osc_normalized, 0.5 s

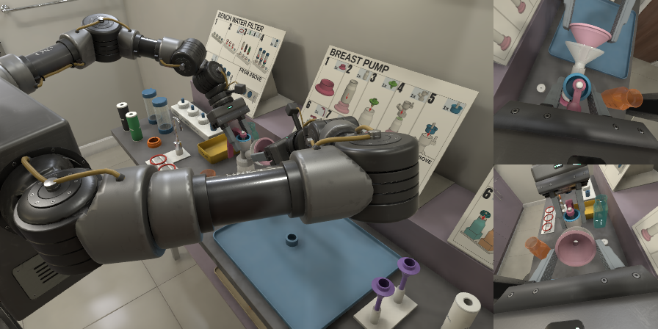R 582 -134 181, 12 84 -54, 99 -15 0, 73. L 599 -32 156, -7 -64 -77, -99 11 0, 42. Base. Camera -8 -644 710, 57 57 -59, 68 -74 -6

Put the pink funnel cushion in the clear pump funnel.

[0.019, 0.032, -0.019, 0.001, 0.000, 0.026, -0.08, 0.000, 0.000, 0.000, 0.000, 0.000, 0.000, 0.46, 0.000, 0.000, 0.000]
